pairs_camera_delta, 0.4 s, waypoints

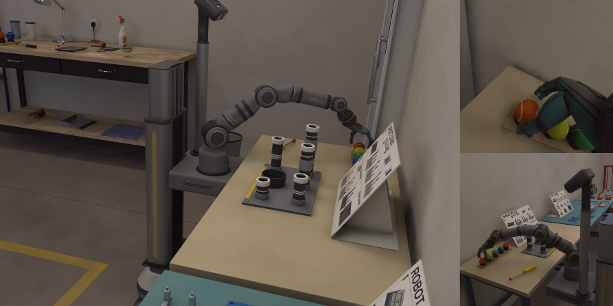R 573 -41 1992, 9 80 60, 89 20 -40, 64, tips 13 1 105, 18 78 105, 3 78 106. Base. Camera 701, 5 -93 -36

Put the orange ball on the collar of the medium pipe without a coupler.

position x=-1 y=+14 z=+5 grip=-1 middle middle_x=+0 middle_y=+0 middle_z=+0
